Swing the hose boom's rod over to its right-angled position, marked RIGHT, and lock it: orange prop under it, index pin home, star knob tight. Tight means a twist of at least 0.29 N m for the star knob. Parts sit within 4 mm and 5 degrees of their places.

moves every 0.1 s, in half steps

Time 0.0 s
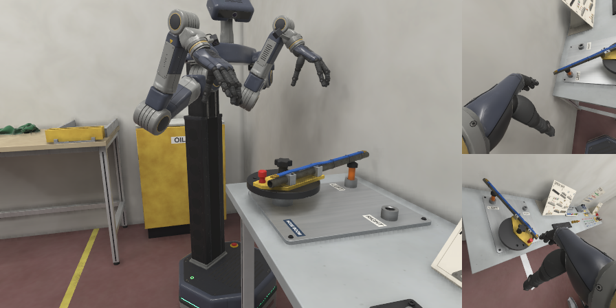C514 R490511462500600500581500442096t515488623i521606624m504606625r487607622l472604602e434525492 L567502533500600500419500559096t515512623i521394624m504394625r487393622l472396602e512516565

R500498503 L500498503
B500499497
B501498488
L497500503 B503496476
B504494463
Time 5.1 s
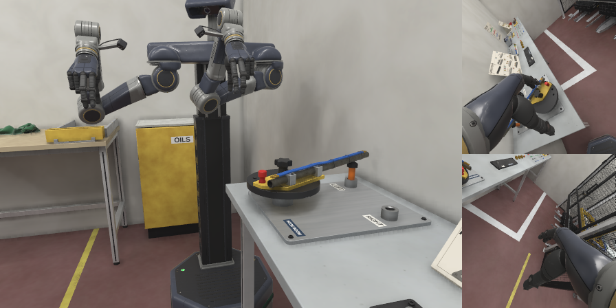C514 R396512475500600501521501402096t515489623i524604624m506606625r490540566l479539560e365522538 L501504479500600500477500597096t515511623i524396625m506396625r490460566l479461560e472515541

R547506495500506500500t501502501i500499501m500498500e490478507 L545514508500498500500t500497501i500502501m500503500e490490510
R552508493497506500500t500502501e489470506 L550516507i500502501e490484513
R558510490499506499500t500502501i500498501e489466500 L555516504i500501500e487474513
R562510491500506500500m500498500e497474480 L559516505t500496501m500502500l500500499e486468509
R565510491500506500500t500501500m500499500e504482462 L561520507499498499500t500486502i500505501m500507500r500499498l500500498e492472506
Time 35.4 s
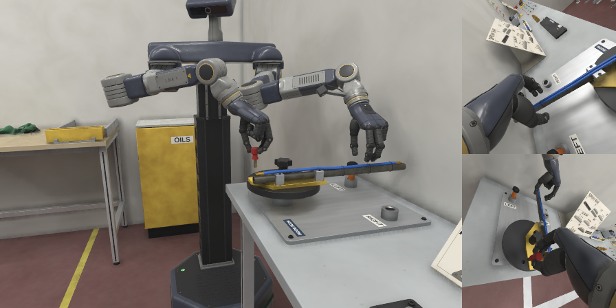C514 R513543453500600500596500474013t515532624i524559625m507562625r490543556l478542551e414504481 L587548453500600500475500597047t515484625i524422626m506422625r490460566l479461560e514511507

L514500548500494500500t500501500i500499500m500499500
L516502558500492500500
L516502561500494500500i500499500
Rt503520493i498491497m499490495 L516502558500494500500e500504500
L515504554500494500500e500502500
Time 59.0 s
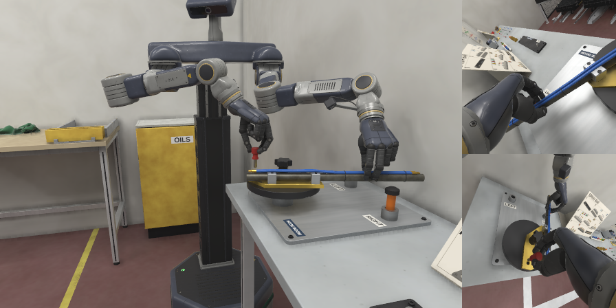C514 R513543453500600500596500474012t515533624i524558625m505561625r490543556l478542551e414504481 L583556432500600500509500600014t515471624i524441625m506442625r490459561l479460555e528512505

L491500486499510499500
L491500486500508500500
L493500487500508500500
Rt502526489i496485494 L491500489500508500500
L493500490499508501500
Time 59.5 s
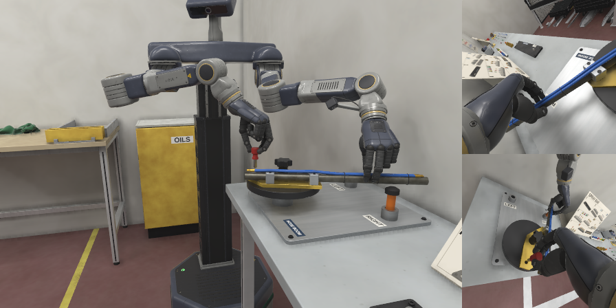C514 R513543453500600500596500474012t515533624i524558625m505561625r490543556l478542551e414504481 L582556428500600500516500599014t515471624i524441625m506442625r490459561l479460555e532511504

L493500490499506501500
L493500493500506500500
Rt501519493i499489496m501489495 L494500494
Rt501518494m501490496 L494500494500504500500
Lt502491498i500501500m500504498
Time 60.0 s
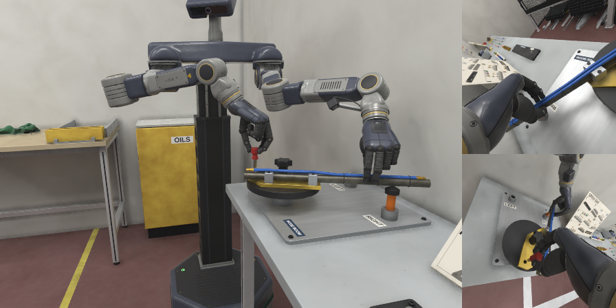C514 R513543453500600500596500474013t515532624i524558625m506562625r490543556l478542551e414504481 L581556426500600500522500598014t515471624i524441625m506442625r490459561l479460555e534510504

L497500500
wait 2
L496500501
L494500500500502500500
L494502497
L494502497499502501500
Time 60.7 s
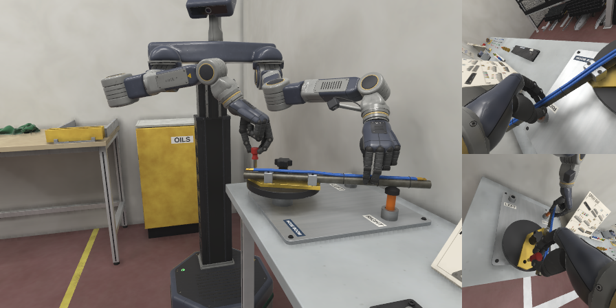C514 R513543453500600500596500474013t514532624i524558625m506561625r490543556l478542551e414504481 L580556425500600500523500597014t515471624i524441625m507442625r490459561l479460555e535510504

L496500499499502501500
L496500499500502500500
hold
hold
hold
R497502503
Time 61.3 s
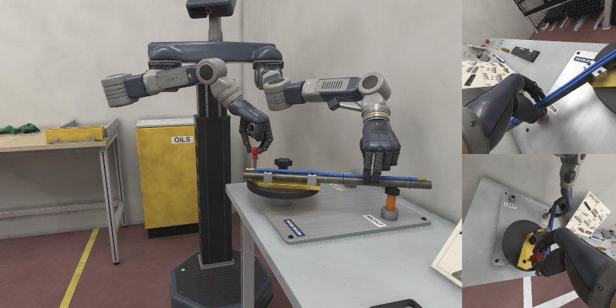C514 R513543453500600500596500474013t514532624i524558625m506561625r490543556l478542551e414504481 L580556424500600500524500597014t515471624i524441625m507442625r490459561l479460555e536509504

R499506504
R499508504 Lt503491498m499505498
R497510503
R499510501
R500510503
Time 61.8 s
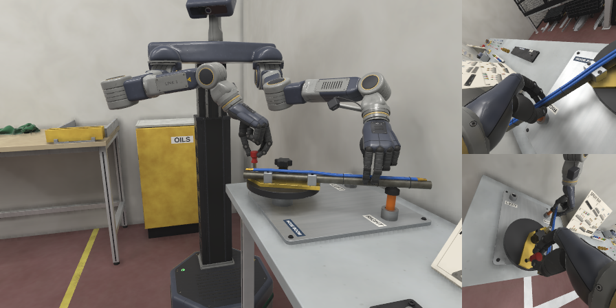C514 R513546453500600500596500474013t514532624i524558625m506561625r490543556l478542551e413505482 L580556424500600500524500597014t515471624i524441625m506442625r490459561l479460555e536509504

R500510503t502520493i498490496
R499510501
R499508501
R499506501
hold
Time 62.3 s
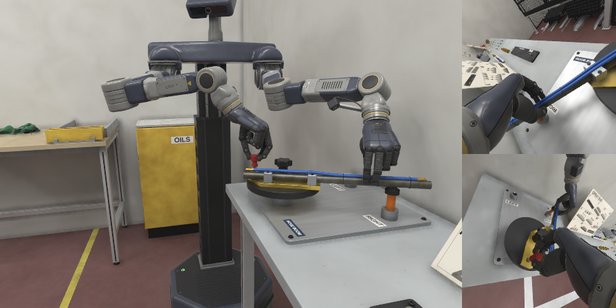C514 R513549453500600500596500474013t515532624i524558625m506562625r490543556l478542551e413507482 L580556424500600500524500597014t515471624i524441625m506442625r490459561l479460555e536509504

hold
hold
R499502501
R500504503
R500506503
R500506503e500500500
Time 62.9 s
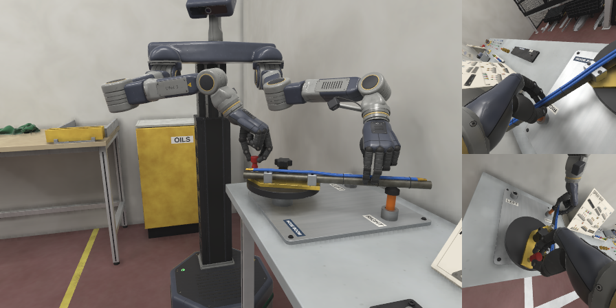C514 R513550453500600500596500474013t515532624i524558625m506562625r490543556l478542551e413507482 L580556424500600500524500597014t515471624i524441625m506442625r490459561l479460555e536509504

R499506501e500500500
R499506501
R499508501
R500508503
R500506503
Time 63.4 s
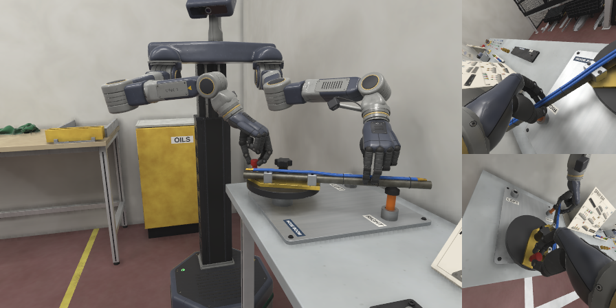C514 R513552453500600500596500474013t515532624i524558625m506562625r490543556l478542551e413508482 L580556424500600500524500597014t515471624i524441625m506442625r490459561l479460555e536509504

R500504503
hold
Rt503520493
hold
hold
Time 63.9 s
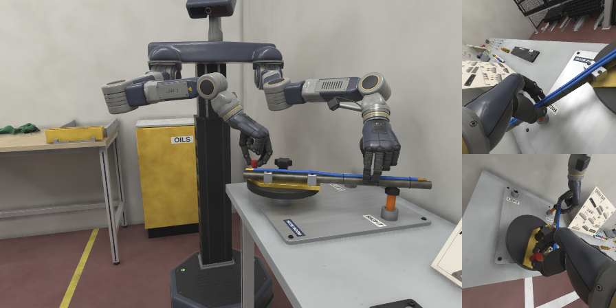C514 R513553453500600500596500474013t515532624i524558625m506561625r490543556l478542551e413508482 L580556424500600500524500597014t515471624i524441625m506442625r490459561l479460555e536509504

R499500501
R499502501
R499504501
R499506501
R499506501
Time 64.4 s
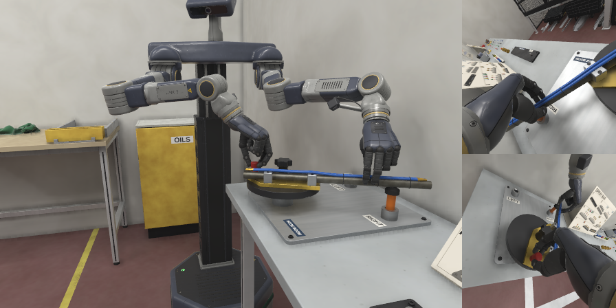C514 R513554453500600500596500474013t515532624i524558625m506561625r490543556l478542551e413509482 L580556424500600500524500597014t515471624i524441625m506442625r490459561l479460555e536509504

R499506501
R499504501
R499502501
hold
R500500503
hold
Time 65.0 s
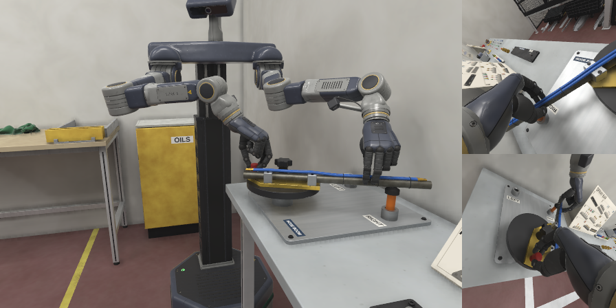C514 R513555453500600500596500473013t515532624i524558625m506561625r490543556l478542551e413510483 L580556424500600500524500597014t515471624i524441625m506442625r490459561l479460555e536509504

hold
hold
R499500501t501510497i499495498m500495498 Lt502495499m500502499
Rt501500500i500499500m500499500 Lt500499500i500501500m500501500
Rt500498500i500501500m500501500 Lt500502500i500498500m500498500
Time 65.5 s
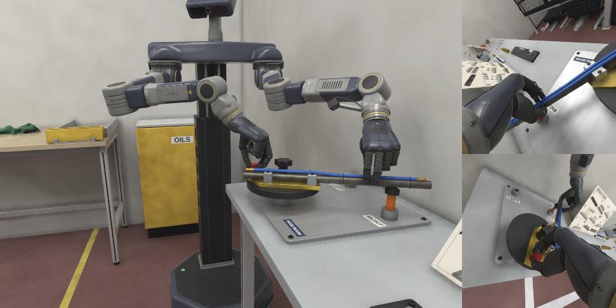C514 R513555453500600500596500474014t515531624i524559625m506562625r490543556l478542551e413510483 L580556424500600500524500597015t515471625i524441625m506442625r490459561l479460555e536509504

Rt500497500i500503500m500503500 Lt500503500i500497500m500497500
Rt500497500i500504500m500504500 Lt501504500i500495500m500496500
Rt500493500i500510500m500508500r500499502l500499502 Lt501507500i500491500m500490500r500500501l500500501
Rt500492500i500511500m500508500r500497503l500499504 Lt500510500i500487500m500486500r500501503l500500502
Rt500494500r500498506l500499503 Lt500506500i500489500l500501503
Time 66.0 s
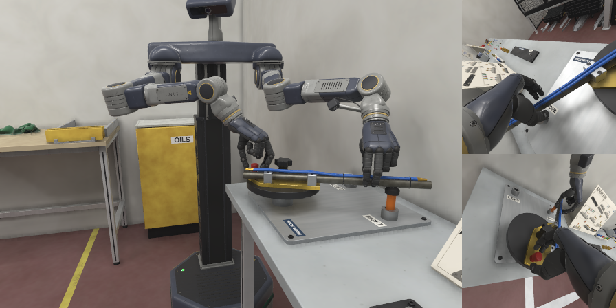C514 R513555453500600500596500474030t515524624i524568625m506570625r490542558l478541553e413510483 L579556424500600500524500597033t515479625i524431625m506431625r490459562l478460556e536510504

Rr500499504l501499505 Lr500501503
Ri499501500l501499504 Lr500500502l500500502
Rr500500502l501499504 Lr500500502
Rr500500502l500500502 Ll501500501
Rr500500502
Rr500500502l500500501
Rr500500502
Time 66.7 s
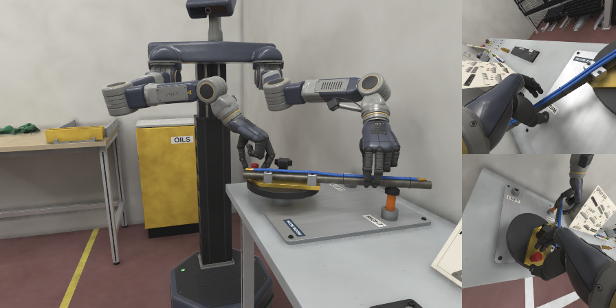C514 R513555453500600500596500474036t515521624i523572625m506572625r490540565l478539560e413510483 L580556424500600500524500597042t515482625i524425625m506425625r490460566l479461559e536510504

Rr500500502
R500496503i500501500 L499496501i500499500m500499500
R500492503 L499488501
R500490503t500499500m500501500 L500482503t500501500i500498500m500498500
R499486504 L500478506i500499500
R499484504i500501500m500502500 L499474504500498500500t500502500i500498500m500498500
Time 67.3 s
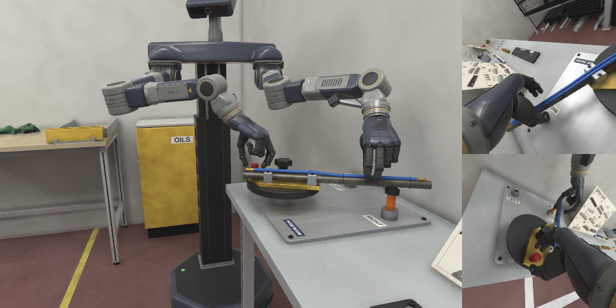C514 R513553453500600500596500474038t515520624i523573625m506573625r490540566l478539560e413509482 L580553424500600500524500597045t515483625i524423625m506423625r490460566l479461559e536508504

R499482501t500499500 L497472503500496500500
R499482501500498500500t500498500i500502500m500502500e503488497 L499472504t500503500i500498500m500498500
R499482504e503488497 L499474504500496500500
R503482503500496500500t500497500i500503500m500503500e506490497 L500476506t500503500i500498500m500497500e496484499
R507482501500494500500m500502500 L500478506500496500500m500498500
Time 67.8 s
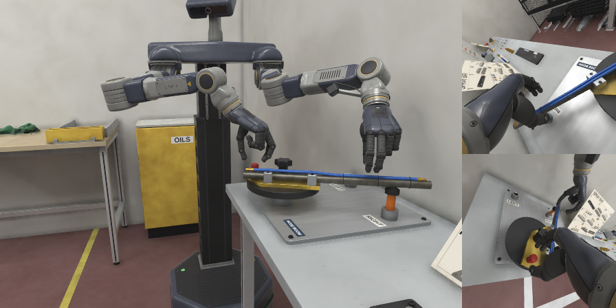C514 R513549453500600500597500475042t515518624i523575625m507576625r490540566l478539560e413506482 L579546425500600500521500598050t515486625i524421625m506421625r490460566l479461559e534505503

R510484499500492500500t500496500i500504500m500503500 L501480510500494500500t500502500i500497500m500498500
R516484498500488500500 L503480517500492500500
R520486497499484499500t500496500i500503500m500503500 L502478524500492500500t500503500i500497500m500498500
R523486497499484499500 L500478531500492500500m500498500
R523490497499484501500i500502500m500503500 L500478537500492500500t500503500i500498500m500497500
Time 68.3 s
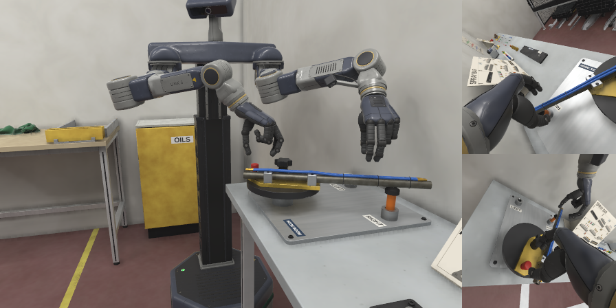C514 R517545452501600500599499487052t515513624i523580625m507580625r490540566l478539560e419505480 L580541429500600500514500599057t515489625i524417625m506418625r490460566l479461559e529504503

R523492497499484501500t500499500 L500480542500490500500
R521496498500484500500t500498500i500502500 L502480549500488500500t500502500i500498500m500498500
R520498500500486500500 L502480555500488500500
R518500498500486500500m500501500 L502480561501490499500t500502500i500498500m500498500e473498504
R518500498500486500500i500501500 L502482566503488500500e472498506
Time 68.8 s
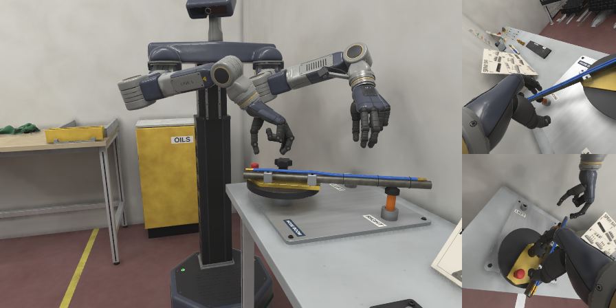C514 R523544451500600500600500502056t515511624i524582625m507582625r490540566l478539560e428505479 L581535443501600499503501600062t515492625i524415625m506415625r490460566l479461559e520505505

R518500498500486500500 L503484571501486501500t500502500i500498500m500498500e475500506
R520500497499488499500 L506488571501488501500e480504506
R518500496499488499500 L506490573501488501500t500502500i500498500m500498500e480504506
R516502498500488500500 L505490578501486499500e483504506
R514502500500490500500t500499500m500501500 L502490581501486499500e486506506
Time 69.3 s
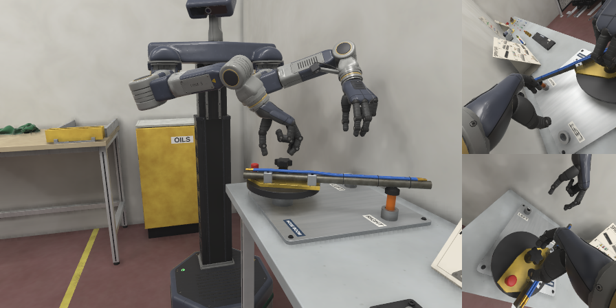C514 R529544450500600500599500515056t515511624i524583625m507583625r490540566l478539560e436505479 L582532463500600499490501599067t515494625i524412625m506412625r490460566l479461559e513505507

R513500501500492500500 L499492578501488501500m500499500e483506506
R510500501500492500500 L500494574501488501500t500501500i500499500m500499500e487504504
R510502501500492500500 L503494571501488501500
R506502500 L505496566501488501500m500499500
L505498561500490500500
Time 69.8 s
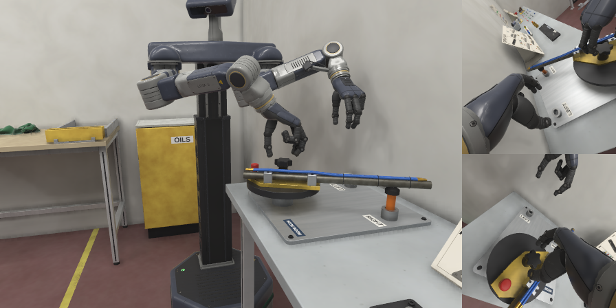C514 R532545449500600500598500521058t515510624i524583625m507583625r490540566l478539560e441505479 L583530483500600499478501598069t515495625i524411625m506411625r490460566l479461559e510507508

L502500555501492499500
L503498548503492500500e501490499
L502498533501494501500e497480497
L499498516e496490499
Le497500500
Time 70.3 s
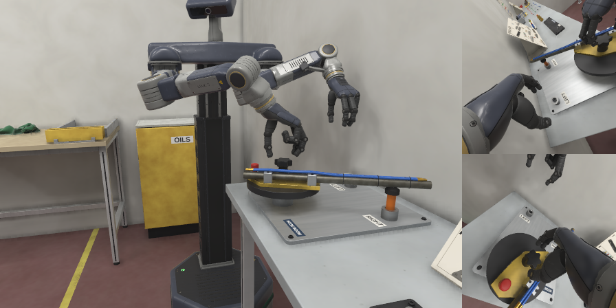C514 R532545449500600500598500521058t515510624i524583625m507583625r490540566l478539560e441505479 L583531493500600500472500596069t515495625i524411625m506411625r490460566l479461559e510505508

R500498503
hold
L500500503
hold
R499502501
R499508501t501501500i500499500
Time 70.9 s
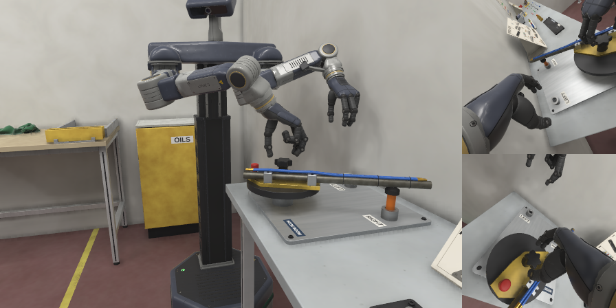C514 R532545449500600500598500521058t515510624i524583625m507583625r490540566l478539560e441505479 L583531493500600500472500596069t515495625i524411625m506411625r490460566l479461559e510505507

R499512501m500499500
R499512501
R499512501t500506500i500497500m500497500r500500499l500500499
R500512500t500501500i500499500m499500500r499500500l501500500
R499512501m500499500r500500501
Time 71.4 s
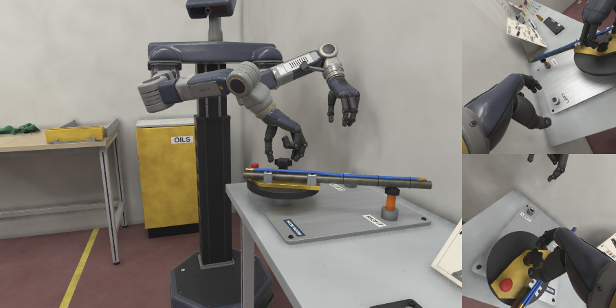C514 R532549449500600500598500521052t515514624i524580625m506581625r490540565l479539559e441507480 L583531493500600500472500596069t515495625i524411625m506411625r490460566l479461559e510505507

R500508503i500501500r500500501
hold
hold
R497500503t500504500i500496500m500496500
Rt500505500i500495500m500495500
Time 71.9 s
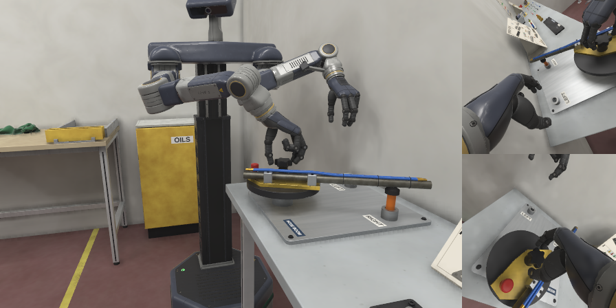C514 R532551449500600500598500521050t515514624i524579625m507579625r490540566l479539560e441508480 L583531493500600500472500596069t515495625i524411625m506411625r490460566l479461559e510505507

Rt500505500i500495500m500495500
Rt500504500i500495500m500495500
R500498503t500504500i500495500m499500500
Rt500504500i500495500m500501500
Rt500506499i500498500m500496499r500500499
Rt502522495i499490498m500488497r500500497l500500498
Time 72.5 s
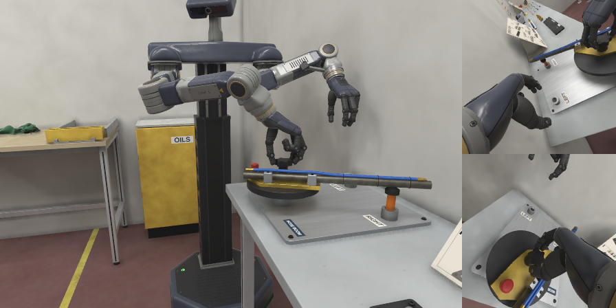C514 R532550449500600500598500521042t515519625i524574626m506577625r490540566l479539560e441508480 L583531493500600500472500596069t515495625i524411625m506411625r490460566l479461559e510505507

Rt503535488i498483495m499482494l500500497
Rt505537486i498480494m499480493r500500497
Rt505537486i498478494m499479493r500500497l501500497
Rt505536486r500500497
Rr500500497l501501498
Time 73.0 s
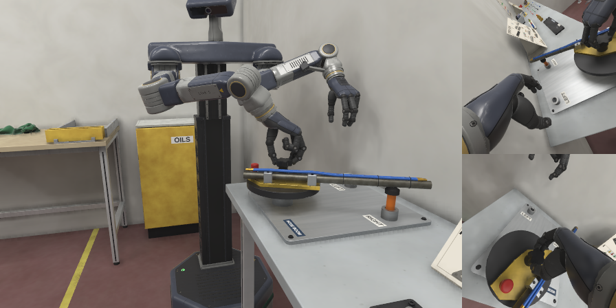C514 R532551449500600500598500521034t515524624i524572625m506573625r490540561l479539555e442508480 L583531493500600500472500596069t515495625i524411625m506411625r490460566l479461559e510505507

Rr500500497l500500498
Rt504534488i497481495m500481494l500500498
Rt505535486i497480494m500481493r500501497l500500498
Rt505537486i497479494m499480493l500501498
Rt505537485
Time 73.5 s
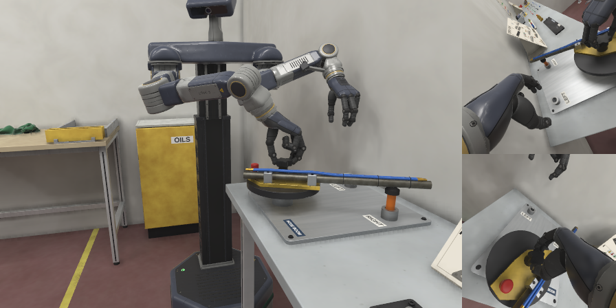C514 R532551449500600500598500521034t515524624i523572625m507573625r490540558l479540553e442508480 L583531493500600500472500596069t515495625i524411625m506411625r490460566l479461559e510505507

Rr499501499l500501499
hold
hold
Rr500502499l500501499
hold
hold
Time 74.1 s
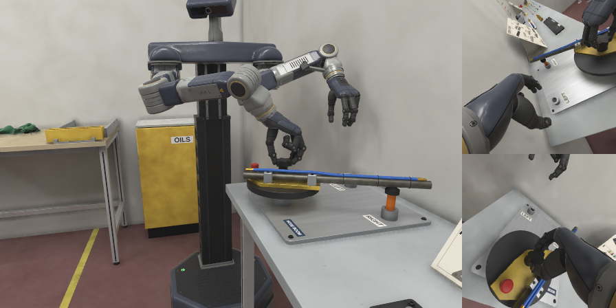C514 R532551449500600500598500521033t515524624i523572625m506573625r490543556l478542551e442508480 L583531493500600500472500596069t515495625i524411625m506411625r490460566l479461559e510505507

R496498501499506499500
R496498501499514499500
R497498503500518500500e486492497
R497498503500520500500
R497498503500522500500
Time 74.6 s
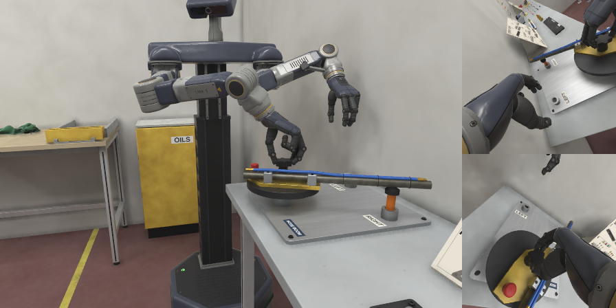C514 R532551449501600500600499507033t515524624i523572625m506573625r490543556l478542551e438507479 L583531493500600500472500596069t515495625i524411625m506411625r490460566l479461559e510505507

R497498503500524500500t503536486i499478493
R497498503500526500500
R497498503500528500500
R496498501500528500500
R496498501500530500500
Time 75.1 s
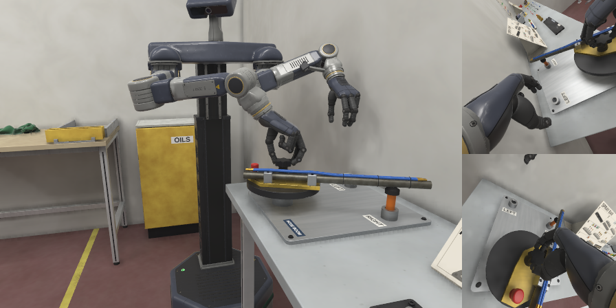C514 R532551449501600500598499482033t515524624i524572625m506573625r490543556l478542551e434506479 L583531493500600500472500596069t515495625i524411625m506411625r490460566l479461559e510505507

R496498501499532501500
R496496501500532500500e494478497
R496496501500532500500
R496496501500534500500
R494496503500534500500
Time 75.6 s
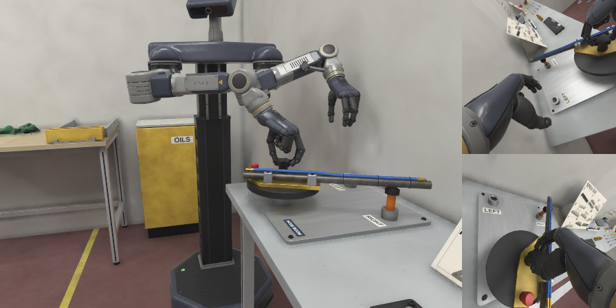C514 R532551449500600500588500453033t515524624i524572625m506573625r490543556l478542551e432501479 L584531493500600500472500596069t515495625i524411625m506411625r490460566l479461559e510505507

R494496503500534500500
R494498503499536501500
R494498503499536501500
R496496504500536500500e514482500
R496496504500536500500
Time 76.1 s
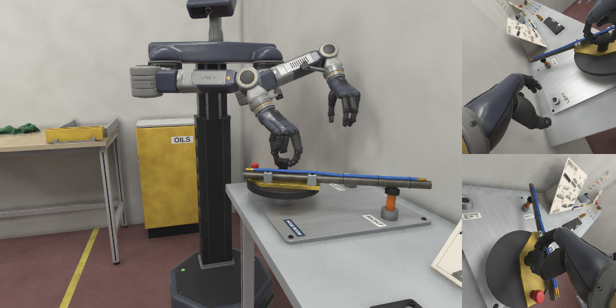C514 R532551448501600500568499427033t515524624i524572625m506573625r490543556l478542551e434497479 L584531493500600500472500596069t515495625i524411625m506411625r490460566l479461559e510505507

R496496504500534500500
R496496504500534500500
R496496504500534500500
R496496504500534500500e528486503
R496496504499534501500
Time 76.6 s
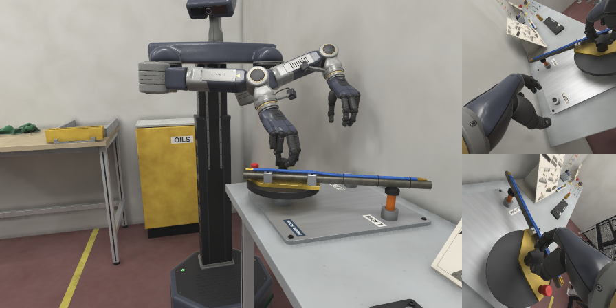C514 R532551448501600500542499409033t515524624i524572625m506573625r490543556l478542551e440495479 L583531493500600500472500596069t515495625i524411625m506411625r490460566l479461559e510505507

R494496506499532501500
R494496506500532500500
R494496506500530500500
R496496507500528500500
R496496507501528501500
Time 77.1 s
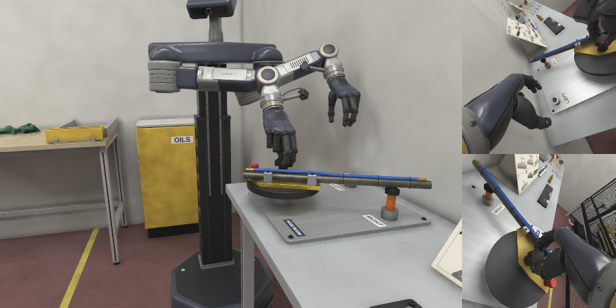C514 R532551448501600499515499401033t515524624i524572625m506573625r490543556l478542551e448494480 L584531493500600500472500596069t515495625i524411625m506411625r490460566l479461559e510505507

R496496507501526501500
R496496507500524500500
R496496507500524500500
R496496507500522500500e524494507
R497496509500518500500
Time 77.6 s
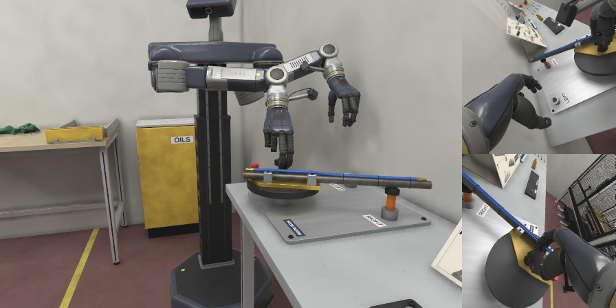C514 R532551448500600499493499400033t516524624i524572625m506573625r490543556l478542551e454494482 L584531493500600500472500596069t515495625i524411625m506411625r490460566l479461559e510505507

R497496509500516500500
R497496509500510500500t504535486i497478493m500479492
hold
hold
R497496509500504500500
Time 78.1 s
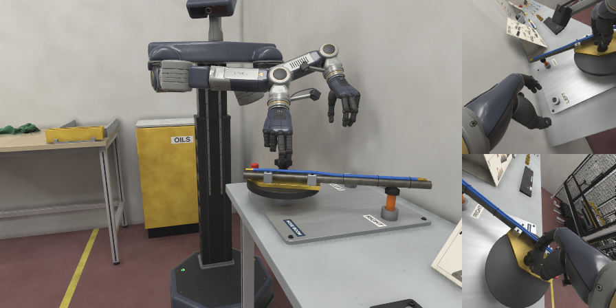C514 R532551448500600499486499401033t517524624i524572625m508572625r490543556l478542551e457494482 L583531493500600500472500596069t515495625i524411625m506411625r490460566l479461559e510505507

R497496509500508500500
R497496509500512500500
R499496507500514500500
R499496507500516500500
R499496507500518500500
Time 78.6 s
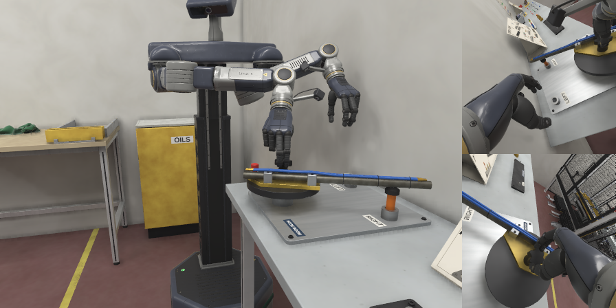C514 R532551448500600499473499404033t517524624i524572625m508572625r490543556l478542551e460494483 L583531493500600500472500596069t515495625i524411625m506411625r490460566l479461559e510505507

R499496507500518500500
R499496507500516500500
R499496507500512500500
R499496507500510500500
hold
